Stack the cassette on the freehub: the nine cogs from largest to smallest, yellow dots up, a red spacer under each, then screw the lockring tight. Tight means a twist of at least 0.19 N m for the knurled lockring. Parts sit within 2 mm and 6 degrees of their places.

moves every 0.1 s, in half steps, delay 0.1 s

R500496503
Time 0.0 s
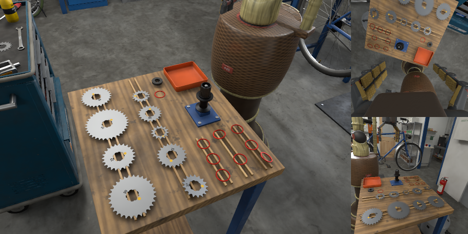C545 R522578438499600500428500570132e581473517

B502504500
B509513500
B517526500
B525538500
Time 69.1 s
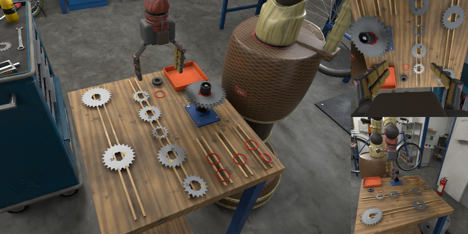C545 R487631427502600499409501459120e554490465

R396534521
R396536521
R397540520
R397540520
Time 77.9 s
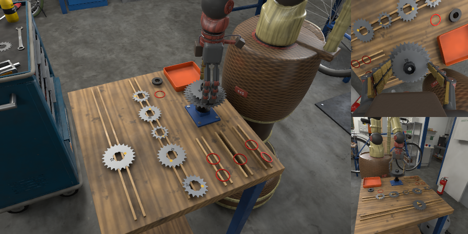C545 R527639419500600500492500600108e573486464

R500506503
R500508503
R500506503
hold
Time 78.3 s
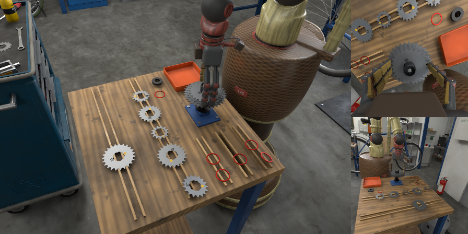C545 R527641419499600500492500600108e572487463

hold
R500496503
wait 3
R500498503500500500514
R500498503500500500509
hold
hold
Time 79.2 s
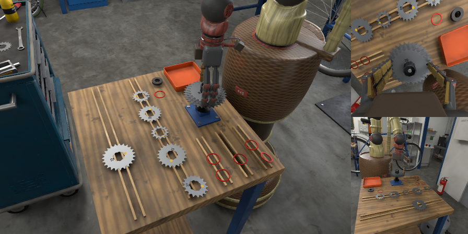C545 R527641419499600500492500600108e572487463

hold
hold
R500492503
R500482503
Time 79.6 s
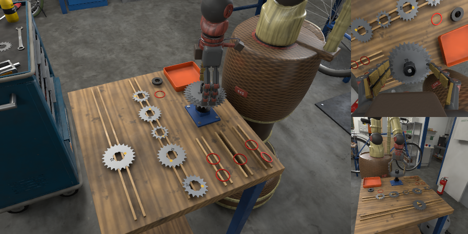C545 R527641419499600500492500600117e572487463

R499462504
R492432509
R475418520500500500460
R445430539500500500460
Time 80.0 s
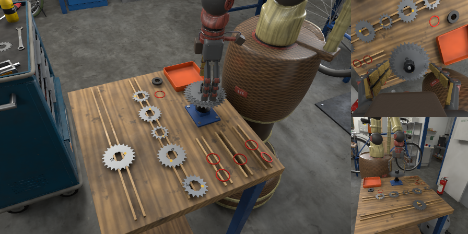C545 R526634420499600500492500600117e575484467

R417460556500500500460
R402492563
R400520565503500500460
R406544562503500500460
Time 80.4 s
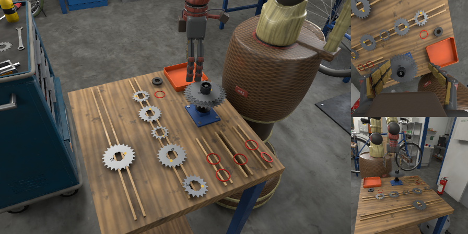C545 R512625429499600499492501600108e574482473

R417560556501500501460
R431578550501500501460
R445588542
R462590530501500504500
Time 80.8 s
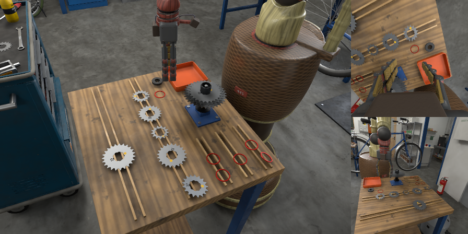C545 R495637440501600499492501600072e558489471

R478584520
R489572511
R494556506
R499536504
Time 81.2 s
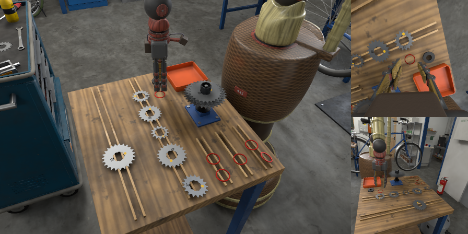C545 R488654444500600500492500600051e545498468

R501518501
R501506501
hold
hold
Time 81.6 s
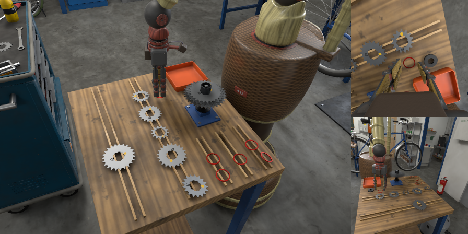C545 R488659445499600500492500600051e541502467

hold
hold
R503498500
R504498499
R504496499
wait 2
